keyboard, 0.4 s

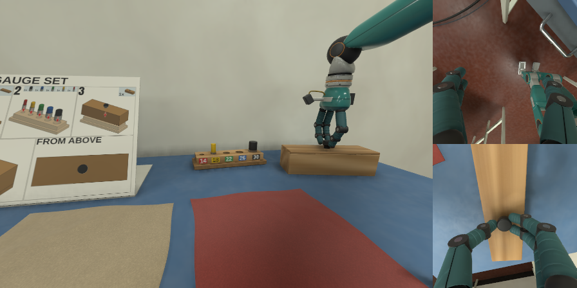R 326 111 483, 0 100 1, 6 -1 100, 19, tips 0 -21 145, 12 15 146, -12 15 146. L -392 147 -219, 0 100 0, 70 0 72, 126, tips 0 75 145, 12 -74 147, -12 -74 147. Base. Head -46 14. Camera 1064, 0 25 97, 100 0 0

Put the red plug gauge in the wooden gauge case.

R> r3 s1 x19 thumb 0 12 -5 index 0 -9 -3 middle 0 -7 -3
